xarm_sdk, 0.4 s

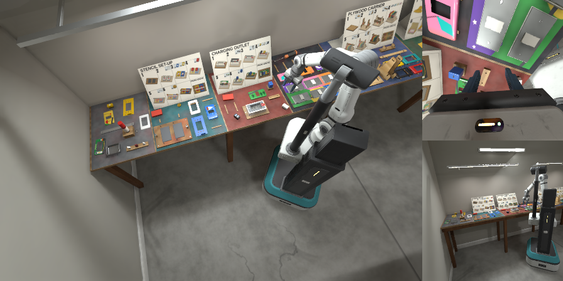R 300 304 81, -6 10 -99, -44 -89 -6, 56. Base. Camera -715 314 1226, 36 25 -90, 40 -91 -9
arm.set_servo_cartesian([300.1, 303.8, 81.2, -176.7, 5.7, -26.1])
arm.set_gripper_position(435)
base.move(0.0, 0.0, 0.0)

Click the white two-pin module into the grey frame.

arm.set_servo_cartesian([201.5, 278.8, 60.6, -179.9, -0.2, -21.9])
